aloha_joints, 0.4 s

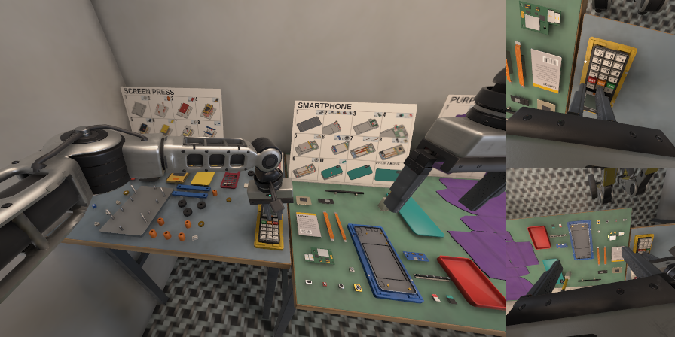R joints 104 73 -69 129 -64 113 -118, 289 -277 250, 0 0 -100, 0 100 0, 110. L joints 88 6 -100 81 94 -70 67, 434 -74 37, -2 -18 -98, 13 98 -18, 19. Torso joints 403. Base. Camera 127 -3 440, 80 -3 -60, -3 -100 0
[1.543, 0.096, -1.748, 1.410, 1.643, -1.225, 1.162, 0.18, 1.813, 1.270, -1.212, 2.251, -1.116, 1.968, -2.055, 1.00, 0.403, 0.000, 0.000, 0.000]

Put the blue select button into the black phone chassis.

[1.601, 0.149, -1.710, 1.476, 1.667, -1.278, 1.184, 0.18, 1.813, 1.268, -1.212, 2.251, -1.116, 1.968, -2.053, 1.00, 0.403, 0.000, 0.000, 0.000]
